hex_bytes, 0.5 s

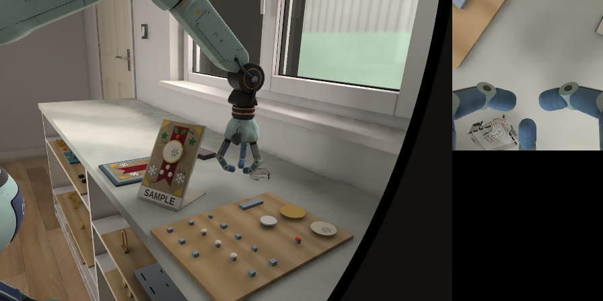R 50 324 822, 0 100 0, -75 0 66, 26, tips 0 -21 133, 18 10 133, -18 10 132. Base. Camera 373, 1 31 95, 100 -4 0

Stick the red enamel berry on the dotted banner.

A172D67E77FA801AA0D0C800800800800800800800800800800800800
